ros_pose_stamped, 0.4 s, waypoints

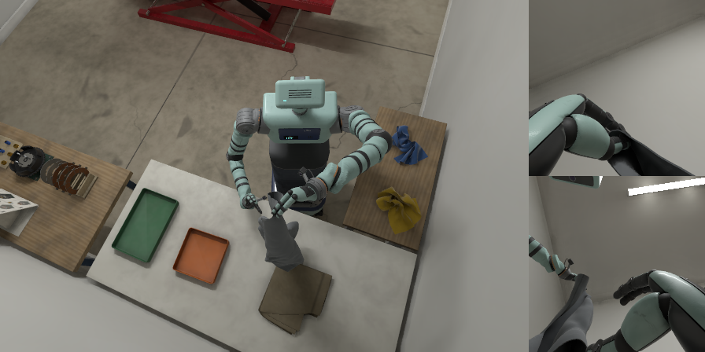R 433 -184 314, 67 52 52, -41 -32 85, 64, tips 13 1 105, 17 77 106, 3 78 105. L 579 -62 802, 63 -73 -26, -16 20 -97, 0, tips 13 -37 104, 18 -42 105, 3 -36 104. Base. Camera 770 -8 1580, -35 -11 -93, -5 99 -10
right_pose: {position: {x: 0.4330, y: -0.1843, z: 0.3138}, orientation: {x: 0.214, y: 0.438, z: 0.785, w: 0.382}}
right_gripper: {position: 0.0637}
right_thumb: {thumb_x: 0.0128, thumb_y: 0.0012, thumb_z: 0.1048}
right_index: {index_x: 0.0174, index_y: 0.0772, index_z: 0.1056}
right_middle: {middle_x: 0.0033, middle_y: 0.0777, middle_z: 0.1054}
left_pose: {position: {x: 0.5793, y: -0.0618, z: 0.8020}, orientation: {x: -0.273, y: 0.745, z: -0.570, w: 0.213}}
left_gripper: {position: 0.0000}
left_thumb: {thumb_x: 0.0134, thumb_y: -0.0372, thumb_z: 0.1038}
left_index: {index_x: 0.0177, index_y: -0.0421, index_z: 0.1052}
left_middle: {middle_x: 0.0034, middle_y: -0.0359, middle_z: 0.1038}
base: {forward: 0.0000, left: 0.0000, turn_left: 0.000}

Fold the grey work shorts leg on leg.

right_pose: {position: {x: 0.4326, y: -0.1845, z: 0.3139}, orientation: {x: 0.214, y: 0.438, z: 0.785, w: 0.382}}
right_gripper: {position: 0.0639}
right_thumb: {thumb_x: 0.0128, thumb_y: 0.0011, thumb_z: 0.1048}
right_index: {index_x: 0.0174, index_y: 0.0773, index_z: 0.1056}
right_middle: {middle_x: 0.0033, middle_y: 0.0779, middle_z: 0.1054}
left_pose: {position: {x: 0.5785, y: -0.0620, z: 0.8027}, orientation: {x: -0.273, y: 0.745, z: -0.570, w: 0.213}}
left_thumb: {thumb_x: 0.0179, thumb_y: -0.0684, thumb_z: 0.0843}
left_index: {index_x: 0.0154, index_y: -0.0204, index_z: 0.0923}
left_middle: {middle_x: 0.0052, middle_y: -0.0266, middle_z: 0.0980}
base: {forward: -0.0001, left: 0.0001, turn_left: 0.000}
